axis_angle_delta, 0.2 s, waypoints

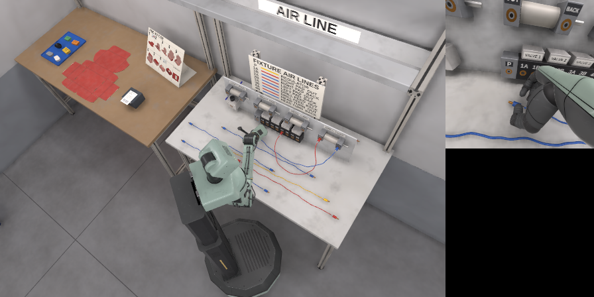R 374 541 24, -13 42 -90, 95 31 1, 12, tips 23 35 128, 23 78 130, 8 53 90, -13 48 79. Base. Camera 40 -617 1925, 4 51 -86, 93 -33 -15

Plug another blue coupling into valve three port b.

position: 0.1 0.1 -0.5; rotation: 0.52 -0.86 0.04 0.2; gripper: 1.2; thumb: 0.0 0.0 0.0; index: 0.0 0.1 0.0; middle: 0.0 0.0 0.0; ring: 0.0 0.0 0.0
base: 0.0 0.0 0.0
